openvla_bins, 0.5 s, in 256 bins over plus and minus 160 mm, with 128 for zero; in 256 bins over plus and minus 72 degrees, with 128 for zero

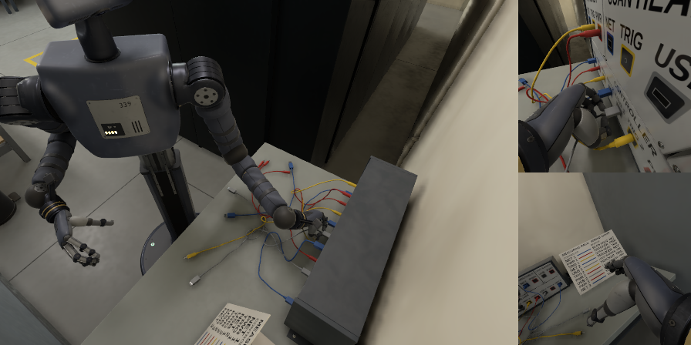R -436 185 785, 88 33 36, 8 63 -77, 96, tips 15 -12 123, 21 106 124, 4 106 125, -13 107 122, -28 104 102. L 231 224 1026, 43 76 48, -54 65 -54, 3, tips 15 -34 106, 18 -60 109, 6 -44 63, -10 -42 57, -22 -41 52. Base. Camera 979, 3 -64 -77

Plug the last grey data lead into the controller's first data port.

128 128 128 128 128 128 255 128 128 128 128 128 128 128 128 128 128 128 128 128 128 128 117 121 134 129 127 128 11 124 147 140 124 108 142 128 128 128 128 128 128 128 128 128 128 128 128
